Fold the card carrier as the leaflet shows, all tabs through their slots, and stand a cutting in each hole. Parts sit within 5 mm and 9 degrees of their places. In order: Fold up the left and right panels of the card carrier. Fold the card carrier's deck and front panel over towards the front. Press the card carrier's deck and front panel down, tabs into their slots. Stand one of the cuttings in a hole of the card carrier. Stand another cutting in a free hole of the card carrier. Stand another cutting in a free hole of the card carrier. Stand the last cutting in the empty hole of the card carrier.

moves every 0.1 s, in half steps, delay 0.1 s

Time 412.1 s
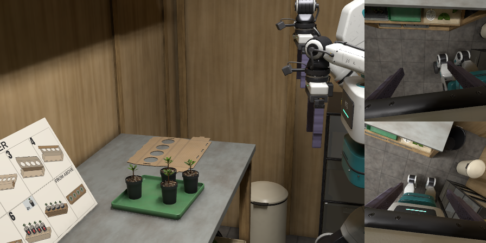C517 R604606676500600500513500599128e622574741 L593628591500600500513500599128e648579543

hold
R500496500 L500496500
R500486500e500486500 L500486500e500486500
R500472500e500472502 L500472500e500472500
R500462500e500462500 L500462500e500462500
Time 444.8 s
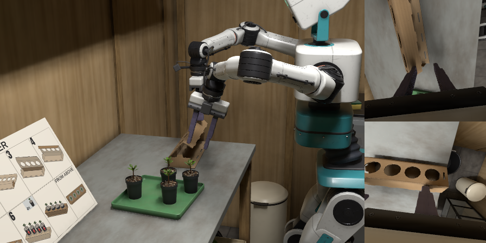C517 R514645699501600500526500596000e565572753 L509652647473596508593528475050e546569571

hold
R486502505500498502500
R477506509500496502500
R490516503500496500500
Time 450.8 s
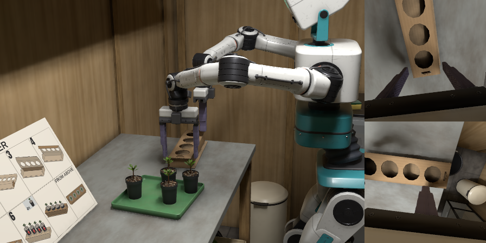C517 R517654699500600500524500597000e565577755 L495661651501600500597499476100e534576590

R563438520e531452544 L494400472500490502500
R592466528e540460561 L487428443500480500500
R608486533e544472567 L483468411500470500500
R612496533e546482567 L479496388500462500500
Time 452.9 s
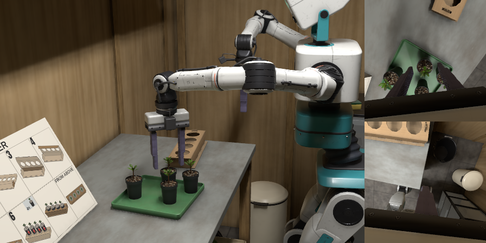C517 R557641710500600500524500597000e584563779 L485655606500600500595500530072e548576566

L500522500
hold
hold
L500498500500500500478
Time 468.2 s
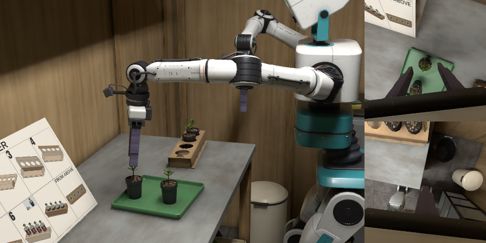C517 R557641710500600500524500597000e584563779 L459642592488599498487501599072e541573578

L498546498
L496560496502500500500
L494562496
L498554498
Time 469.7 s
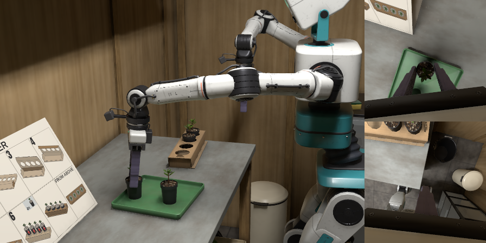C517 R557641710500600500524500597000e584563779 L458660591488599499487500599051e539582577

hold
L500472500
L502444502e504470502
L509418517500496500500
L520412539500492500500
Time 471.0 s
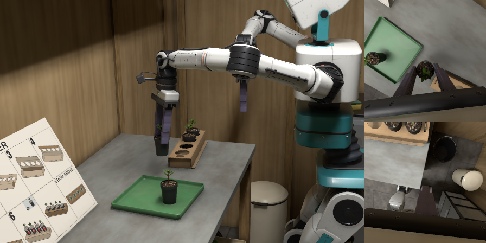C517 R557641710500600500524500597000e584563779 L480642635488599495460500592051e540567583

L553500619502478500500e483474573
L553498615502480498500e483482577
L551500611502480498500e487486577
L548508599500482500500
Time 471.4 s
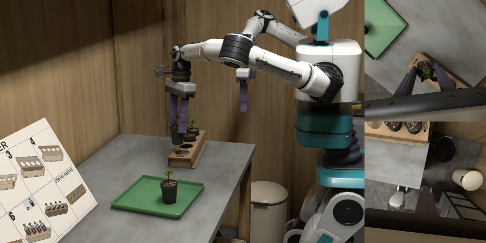C517 R557641710500600500524500597000e584563779 L493642661490599493446500584051e537562599

L532524564500488500500
L512538529502494500500
L502528508
hold
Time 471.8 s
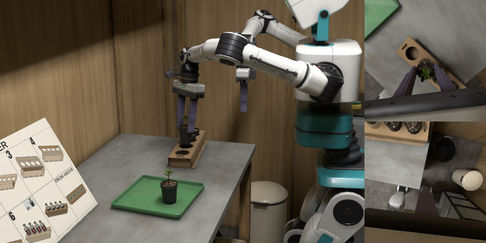C517 R557641710500600500524500597000e584563779 L499648673490599492439500579051e535563611

hold
hold
L502518500
L504536500
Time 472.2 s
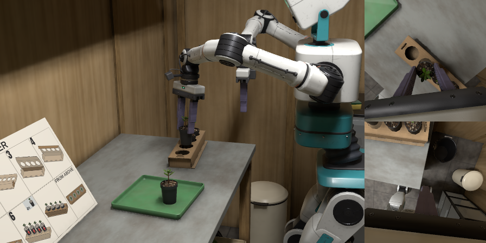C517 R557641710500600500524500597000e584563779 L499648673490599493439500579051e535564611

L504546500
L502544500
L500536500e496512506
L500526500500500498515e498506506
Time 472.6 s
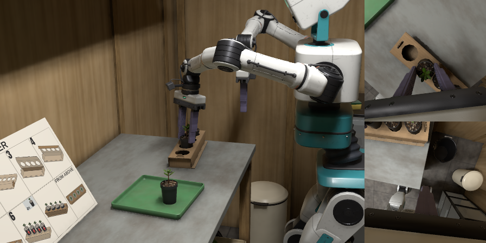C517 R557641710500600500524500597000e584563779 L500658673490599492439500579051e533568611

L500512500
hold
hold
hold
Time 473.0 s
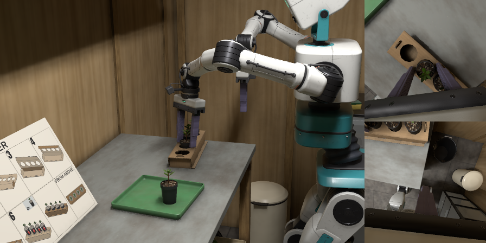C517 R557641710500600500524500597000e584563779 L500660673491599492439500579066e533569612

hold
L498474498
L496446496
L497418484
L498408462502500500506
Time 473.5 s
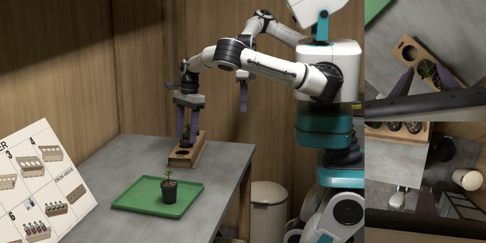C517 R557641710500600500524500597000e584563779 L499654673491599493439500579066e533566611

L495438424502500498500e525472427
L489478389502500496500e526492407
L488496373502500494500e528508398
L488498371502500494500e532516400
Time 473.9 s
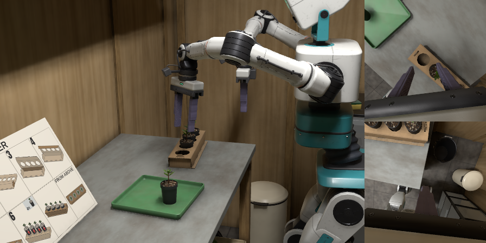C517 R557641710500600500524500597000e584563779 L497641657491599494439499579072e538561595

L486498375e536520410
L484502375500500496500e537522422
L482502375502500496500e538524430
L480500375502500496500e538526438
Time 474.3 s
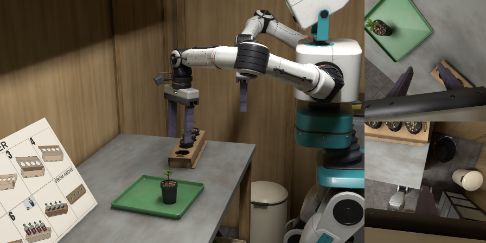C517 R557641710500600500524500597000e584563779 L494641629495600497439499580072e546565574

L482500377500500496500e533526450
L481498379500500496500e529534456
L483500381502498496500
L489506387500498496500
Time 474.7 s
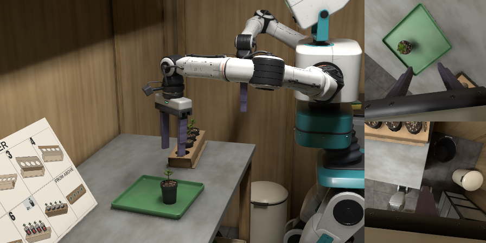C517 R557641710500600500524500597000e584563779 L489641601498600499440499580072e554572561

L493510415500500498500
L495512448
L495508476
L498502494
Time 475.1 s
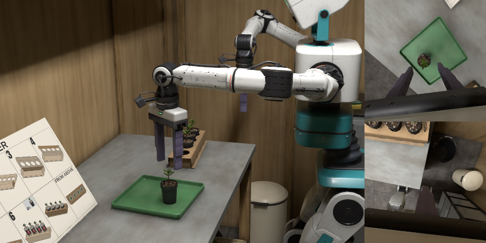C517 R557641710500600500524500597000e584563779 L486643582500600501439499579072e557577556

hold
hold
L498522500
L498546500
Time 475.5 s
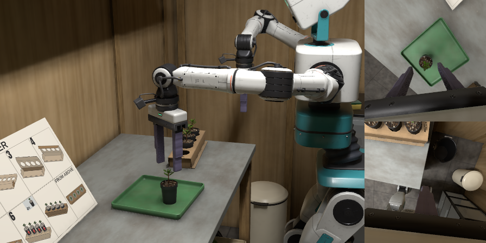C517 R557641710500600500524500597000e584563779 L486643581500600500439500579072e558577556

L496560500500500498500
L496564502e492508505
L498556502e494508504
L500540502
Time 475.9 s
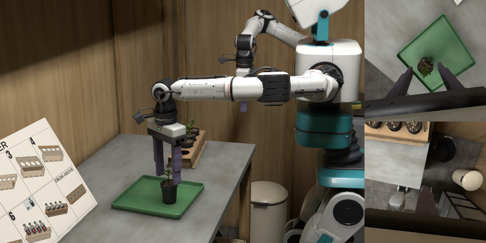C517 R557641710500600500524500597000e584563779 L486655581501600500439500579072e556580557

L500522500
hold
hold
L500498500500500500477
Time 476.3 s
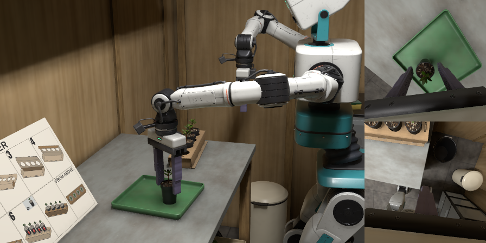C517 R557641710500600500524500597000e584563779 L485661581500600500439500579072e555581557

hold
hold
hold
hold
hold
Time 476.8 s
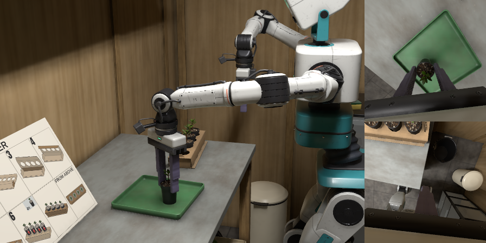C517 R557641710500600500524500597000e584563779 L485661581500600500439500579051e555581557

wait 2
L502476498
L502446500
L503420518
L505412542
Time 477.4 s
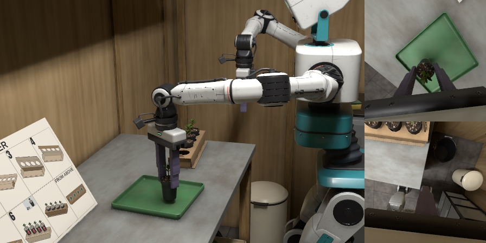C517 R556641710500600500524500597000e584563779 L486655581500600500439500579051e556580556

L509442581e485470521
L513480613e474472532
L512498625e467476540
L512500625500500500500e461480548
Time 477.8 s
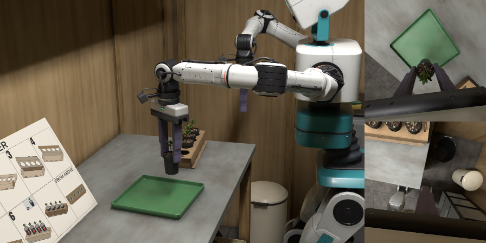C517 R557641710500600500524500597000e584563779 L488642598500600500439500579051e553574561

L514498627e461480554
L516498633e460480562
L516498635e457480574
L514496635e459482584
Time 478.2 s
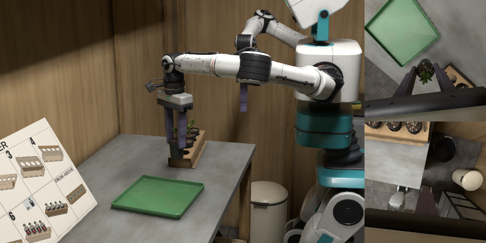C517 R557641710500600500524500597000e584563779 L492642626500600499439501579051e545569573

L512502623e465488582
L510510603
L506522564
L502534528
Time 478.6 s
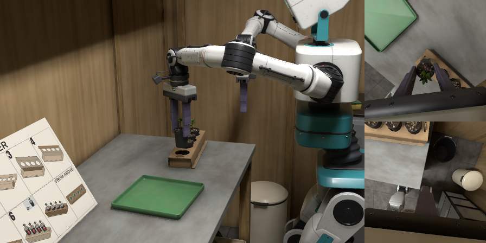C517 R557641710500600500524500597000e584563779 L495643653500600499439501579051e537567592

L500524506
L500508500
hold
hold
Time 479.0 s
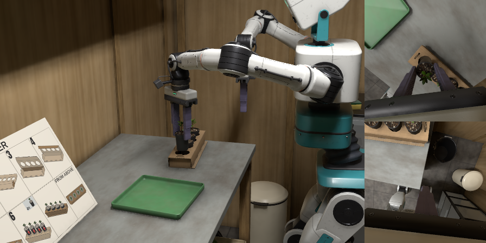C517 R556641710500600500524500597000e584563779 L496648657500600500439500579051e535569594

L500518498
L502538496
L502548498
L500546500e494514504
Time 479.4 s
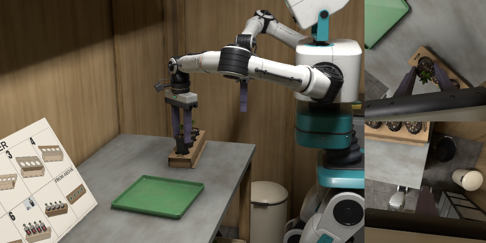C517 R557641710500600500524500597000e584563779 L496652657500600500439500579051e535571594

L500538504
L500528504500500500515
L500514500
L500504500
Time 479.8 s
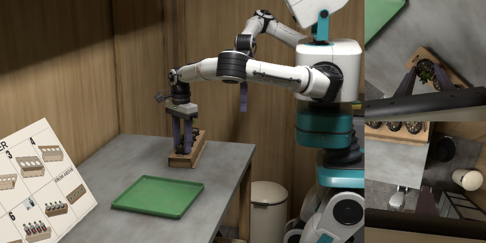C517 R557641710500600500524500597000e584563779 L496661657500600500439500579051e534574595

hold
hold
hold
hold
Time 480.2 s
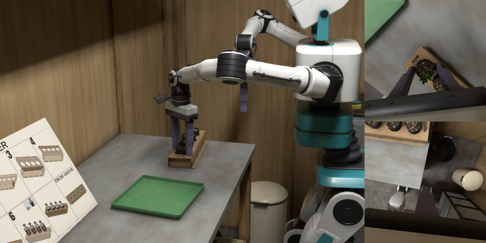C517 R557641710500600500524500597000e584563779 L496661657500600500439500579066e533574595

hold
L500478500
L502452498
L510424495
L523410489e523456477
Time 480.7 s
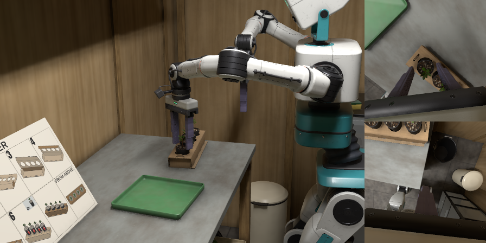C517 R557641710500600500524500597000e584563779 L496654657500600500439500579066e534572594

L555426477e533456458
L590450465e540468438
L605464460e544476433
L600470464
